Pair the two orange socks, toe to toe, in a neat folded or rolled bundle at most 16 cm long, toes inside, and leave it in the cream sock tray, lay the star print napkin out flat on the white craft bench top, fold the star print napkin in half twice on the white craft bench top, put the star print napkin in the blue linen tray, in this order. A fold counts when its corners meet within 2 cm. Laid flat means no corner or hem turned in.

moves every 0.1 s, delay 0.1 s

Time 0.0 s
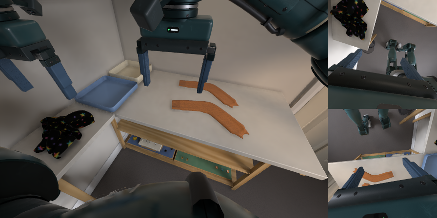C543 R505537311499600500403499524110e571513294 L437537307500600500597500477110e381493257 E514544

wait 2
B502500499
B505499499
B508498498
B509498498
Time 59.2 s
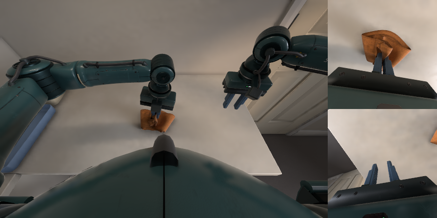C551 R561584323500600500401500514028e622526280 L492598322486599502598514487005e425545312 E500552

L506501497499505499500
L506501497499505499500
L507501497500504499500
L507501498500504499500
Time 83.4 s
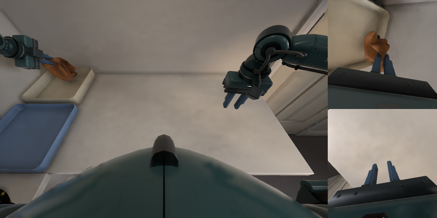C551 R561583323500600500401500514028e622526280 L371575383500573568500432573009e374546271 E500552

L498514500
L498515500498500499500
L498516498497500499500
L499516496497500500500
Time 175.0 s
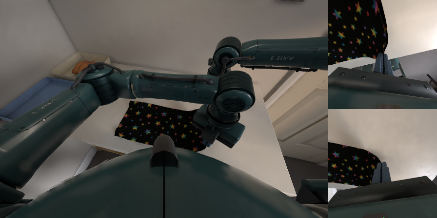C551 R543592331504600501597496522002e607523296 L535591291504600497576495435002e460548311 E500552

R488486502500506498500 L486486504497494498500
R486487502500506498500e486489507 L486487503498494497500
R486488503501506498500 L485489503498493497500e480498504
R485488504501507498500 L484489503498493498500
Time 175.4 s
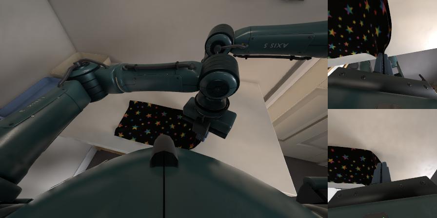C551 R537584332507600501599493512002e601518299 L528584293509599495582489444002e453547313 E500552

R485489504500507498500 L484489504498494498500
R484491504500506499500 L484490504498494498500
R484492504500506499500 L485492504498494497500
R485493503500505498500 L487493503499495498500
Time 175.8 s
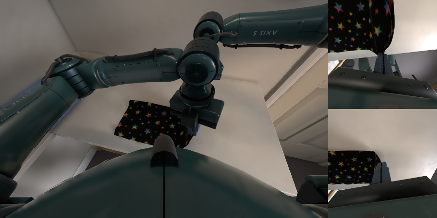C551 R531580333510600500599490504002e595514303 L522579294513599493586486451002e444545314 E500552

R491496502500503499500 L491496502499497499500
R497498501
hold
hold
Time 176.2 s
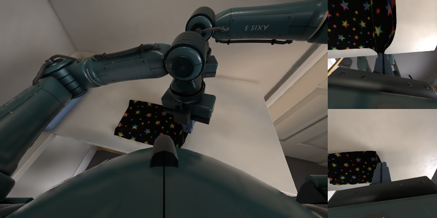C551 R527578334511599500599489499002e590513305 L518577295515599492588483456002e439546314 E500552

L500500500
hold
B500503500
B502509500
B504516500
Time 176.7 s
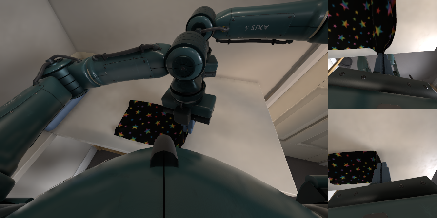C551 R527578334511599500599489499002e590513305 L518577295515599492588483456002e440546314 E500552

B505521500
B506526499
B508529499
B509533500
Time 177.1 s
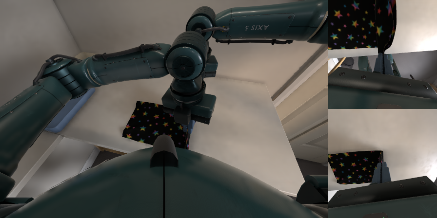C551 R527578334511599500599489499002e592513305 L518577295515599492588483456002e441546314 E500552

B509535500
B509536500
B509535499
B509534500
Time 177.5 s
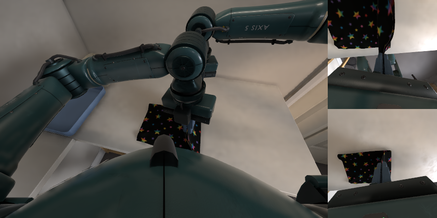C551 R527578334511599500599489499002e592513304 L518577295515599492588483456002e442546314 E500552

B508532500
B507529500
B506524499
B505519500
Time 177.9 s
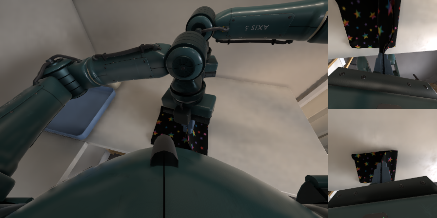C551 R527578334511599500599489499002e592513304 L518577295515599492588483456002e441546314 E500552

B503513500
B502507500
hold
hold
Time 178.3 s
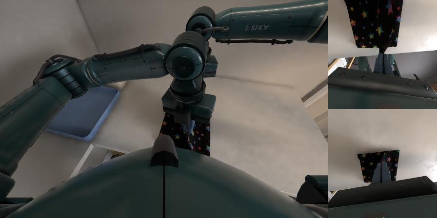C551 R527578334511599500599489499002e591513305 L518577295515599492588483456002e440546314 E500552

hold
hold
hold
R497502501500503499500 L497503501499497498500
R494504501500506497500 L493505501499494495500
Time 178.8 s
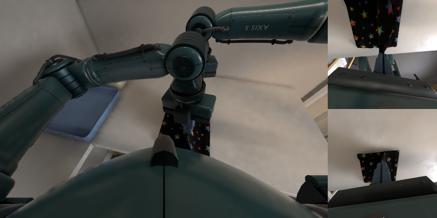C551 R527578334511599500599489499002e590513305 L518577295515599492588483456002e439546314 E500552

R492505501499507496500 L490507502498493494500
R491505501499507496500 L491507502498493494500
R492506502499508496500 L492507502498492494500
R493506502500508496500 L492507502498492494500
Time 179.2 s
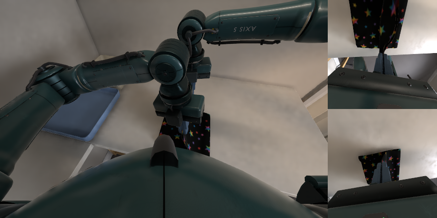C551 R524580335516599498598484490002e585513307 L515580296523597491590475465002e431550312 E500552

R493506502500508496500 L491507502498492494500
R493507502500508496500 L492508502498492494500
R492508501499508496500 L492508502498492493500
R492508501499508496500 L492508502498492493500
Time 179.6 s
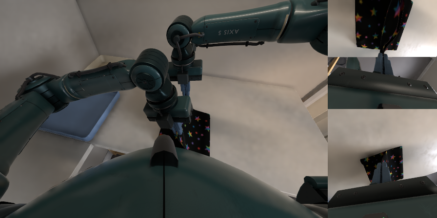C551 R521582336521598495595478478002e578514310 L511583297533594492591466476002e422556309 E500552

R492508502499508496500 L492508501498492493500
R492508502499508496500 L493508501499492493500
R493507501499508496500 L493507501500492492500
R493507500498508495500 L493507501500492492500
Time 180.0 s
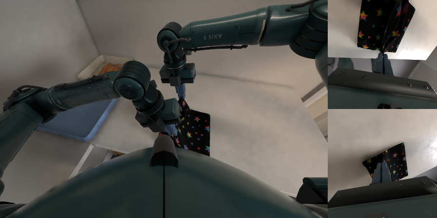C551 R518586336526596490590472467002e571516312 L508586297543590495589456488002e413561303 E500552

R493507501498508495500 L493507502500493492500
R492508502498508495500 L493508502500493492500
R492508502497508496500 L493508501500492492500
R493508502497508496500 L493507500500492492500
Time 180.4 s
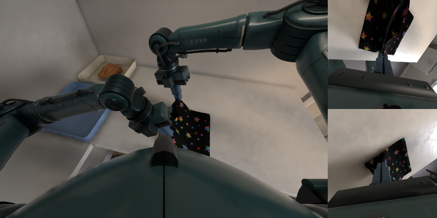C551 R515589337531594484584465458002e563519313 L505590298554584500584446498002e403566295 E500552

R494509502498508495500 L493507501500493492500
R494510501498508495500 L494508501500493492500
R495510501498507495500 L495509501500493492500
R496509501497507495500 L496509500500493492500
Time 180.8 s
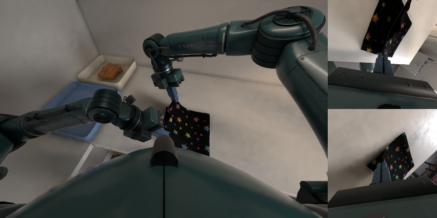C551 R512593338535591476575458450002e556523314 L502593298563577507577436507002e395570286 E500552

R496509501496506495500 L495509501501493492500
R497509500496506495500 L495509501502494492500
R497509500496505495500 L497509500502494492500
R497509500496505495500 L498510500502494492500
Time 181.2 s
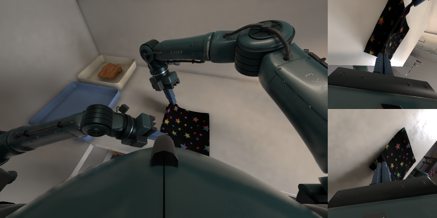C551 R510597338539586468567449446002e549528314 L500597299571569514568427513002e389573276 E500552

R497510501496505495500 L498510500501494492500
R498509501497504496500 L498508501501495493500
R499505500498503497500 L499505500501497496500
hold
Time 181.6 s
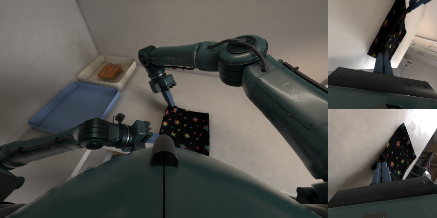C551 R509601338542581460559442444002e541534313 L499601299577560522558420517002e385575267 E500552

R500500500500500500500
hold
R500500500500500500514 L500500500500500500512
R500500500500500500512
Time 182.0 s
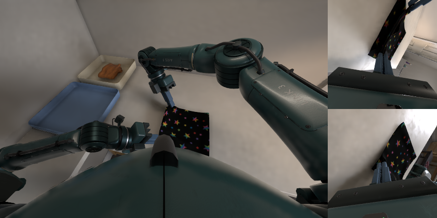C551 R509601338543581459558441444002e540535313 L499601299577559523557419517002e384575266 E500552

hold
hold
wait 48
R500499501 L499500500
R498497503 L493499501500501500500
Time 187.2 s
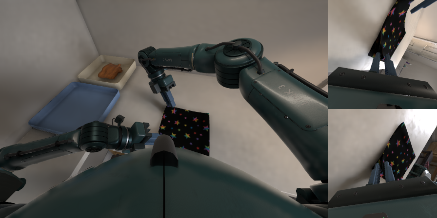C551 R509601338543581459558441444014e540535313 L499601299577559523557419517014e384575266 E500552

R495495505 L486498501500503500500
R493493506 L483498502500504500500
R493493506 L484498502500505500500
R493491507 L485497502500506501500
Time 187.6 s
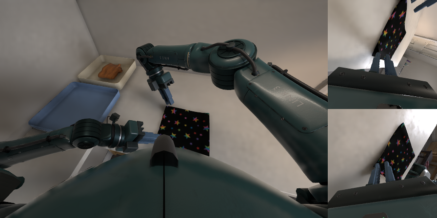C551 R507599340543581459558441444014e537535312 L494600299578559520557419514014e380570265 E500552

R493491507 L486496503500507501500
R493490505501499501500 L488496504499507502500
R492491503502499502500 L489495505499507502500
R492490502503499503500 L491493505500507502500
